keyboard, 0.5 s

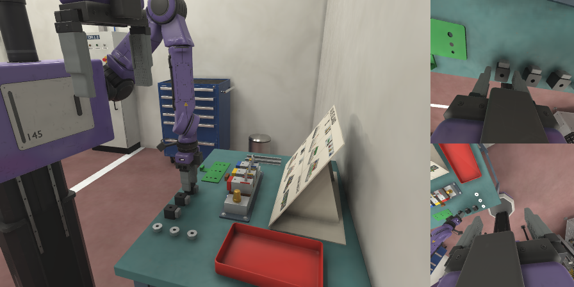R -138 44 369, 0 100 0, -47 0 -88, 94. L -95 432 776, 0 100 0, -30 0 -95, 48. Base. Camera 468, -1 35 94, 100 2 0

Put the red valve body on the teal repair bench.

L> d25 r76 s8
